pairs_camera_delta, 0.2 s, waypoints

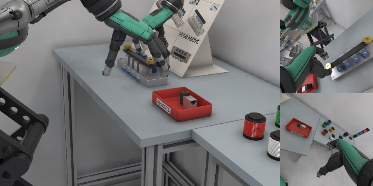R -11 -49 894, -2 93 37, 98 -5 17, 96, tips 15 -12 123, 21 106 124, 4 106 125, -13 107 122, -28 104 102. L 30 -140 1333, -2 93 37, 93 -12 36, 38, tips 15 -20 124, 24 -73 125, 6 -73 125, -10 -41 66, -21 -39 60. Camera 466, 2 -93 -36

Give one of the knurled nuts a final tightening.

R: position x=+0 y=+0 z=+0 | L: position x=-8 y=-7 z=+14 rotation rx=+0.3 ry=-9.4 rz=-3.6 thumb thumb_x=+0 thumb_y=+0 thumb_z=+0 index index_x=+0 index_y=+0 index_z=+0 middle middle_x=+0 middle_y=-1 middle_z=+0 ring ring_x=+0 ring_y=+0 ring_z=+0 little little_x=+0 little_y=+0 little_z=+0
